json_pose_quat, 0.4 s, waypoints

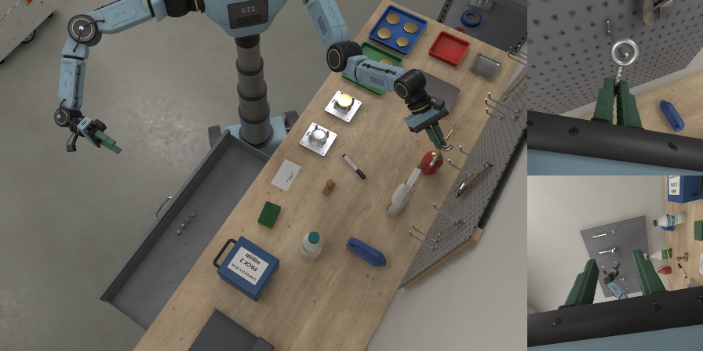R 461 -532 1312, 71 71 1, 0 0 -100, 45. L 726 472 1401, 76 35 -55, 28 -94 -22, 6. Camera 1256 -148 2656, -40 5 -92, 20 98 -3
{"right": {"position": [0.461, -0.532, 1.312], "rotation": [0.655, -0.651, 0.270, -0.271], "gripper": 0.045}, "left": {"position": [0.726, 0.472, 1.401], "rotation": [0.163, -0.878, -0.075, -0.445], "gripper": 0.006}}

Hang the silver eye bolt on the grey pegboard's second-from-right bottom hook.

{"left": {"position": [0.748, 0.477, 1.374], "rotation": [0.164, -0.874, -0.078, -0.450], "gripper": 0.000}}
